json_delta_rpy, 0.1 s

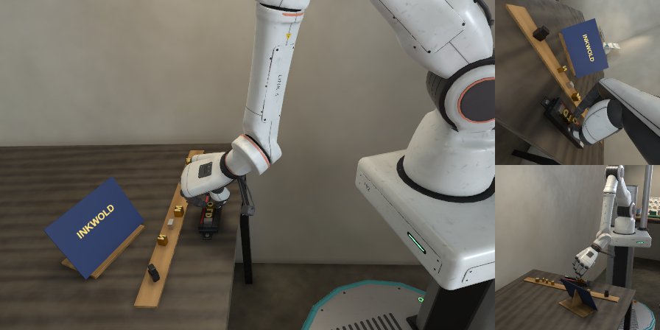R 492 -293 48, -12 -47 -88, 95 -31 3, 6, tips 21 46 176, 22 83 178, 9 64 89, -14 60 79, -31 60 72. Camera 541 451 663, -18 -81 -56, -97 25 -5

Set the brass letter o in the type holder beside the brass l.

{"arm": {"position": {"x": 0.8, "y": 1.6, "z": -0.1}, "grip": 0.00}}
